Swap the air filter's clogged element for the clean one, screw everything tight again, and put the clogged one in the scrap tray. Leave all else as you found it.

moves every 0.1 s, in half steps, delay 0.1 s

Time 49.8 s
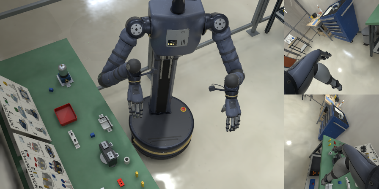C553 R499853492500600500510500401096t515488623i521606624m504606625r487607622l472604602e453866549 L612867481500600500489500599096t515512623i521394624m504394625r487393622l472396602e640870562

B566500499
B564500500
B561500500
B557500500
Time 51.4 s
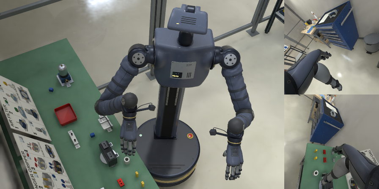C553 R486854446500600500495500400096t515488623i521606624m504606625r487607622l472604602e449866508 L596868418500600500505500600096t515512623i521394624m504394625r487393622l472396602e636870490

L498498504 B500500429
R500498503 B500500427
B500500427
B500500429
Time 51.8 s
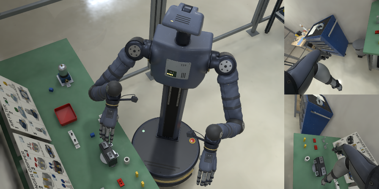C553 R465853462500600500475500403096t515488623i521606624m504606625r487607622l472604602e442866526 L568868413500600500524500597096t515512623i521394624m504394625r487393622l472396602e624870478

B500500434
B500500442
B500500452
B500500463
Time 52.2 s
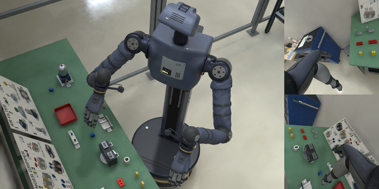C553 R448853481500600500457500410096t515488623i521606624m504606625r487607622l472604602e438866549 L539868413500600500543500590096t515512623i521394624m504394625r487393622l472396602e606870465

R503500497 L503500497 B500500476
B500500489
R505500496 L504500499
hold
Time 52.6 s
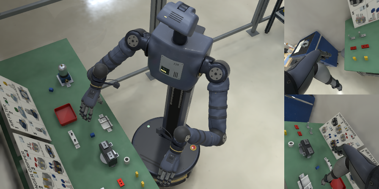C553 R443854488500600500452500412096t515488623i521606624m504606625r487607622l472604602e437866558 L530868414500600500548500588096t515512623i521394624m504394625r487393622l472396602e598870461

L503500500
hold
hold
hold
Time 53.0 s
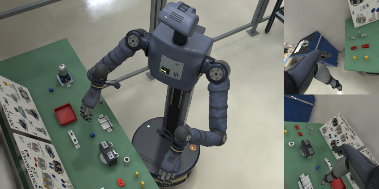C553 R444854487500600500452500412096t515488623i521606624m504606625r487607622l472604602e437866558 L530868414500600500548500588096t515512623i521394624m504394625r487393622l472396602e598870461

hold
Ri501500500m501500500r500484501l500495502
Ri502500500r500456492l502471507
Ri502500500m502500500r502439465l506443491
Rr503454448l507443463
